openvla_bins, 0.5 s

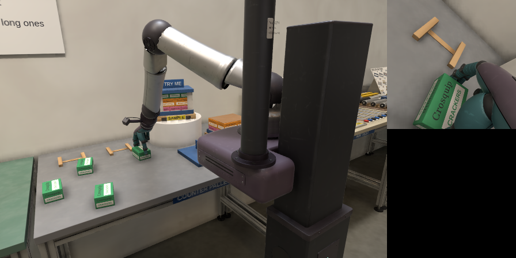R -246 95 1146, 3 96 29, -57 -22 79, 87, tips 15 -3 124, 23 97 125, 7 101 125, -10 40 66, -21 39 60. Base. Camera 1275, -3 -96 -29

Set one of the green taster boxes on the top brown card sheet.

128 128 128 128 128 128 180 128 138 129 128 123 129 128 122 128 128 128 126 128 128 126 128 128 128
